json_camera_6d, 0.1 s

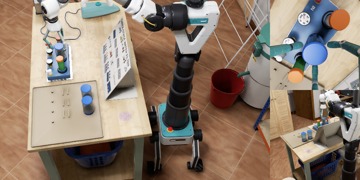R -453 -258 2001, -1 62 78, 97 -20 17, 65, tips 0 -39 199, 34 20 199, -34 19 199. Base. Camera 2414, 1 -62 -78
{"arm": {"position": [-0.453, -0.258, 2.001], "rotation": [-0.258, -0.757, 0.600, 0.966, -0.197, 0.166], "gripper": 0.065, "thumb": [0.000, -0.039, 0.199], "index": [0.034, 0.020, 0.199], "middle": [-0.034, 0.019, 0.199]}, "base": [0.000, 0.000, 0.000]}

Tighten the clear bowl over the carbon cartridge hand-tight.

{"arm": {"position": [-0.453, -0.258, 2.001], "rotation": [-0.257, -0.757, 0.601, 0.966, -0.197, 0.166], "gripper": 0.059, "thumb": [0.000, -0.035, 0.199], "index": [0.030, 0.017, 0.199], "middle": [-0.030, 0.017, 0.199]}, "base": [0.000, 0.000, 0.000]}
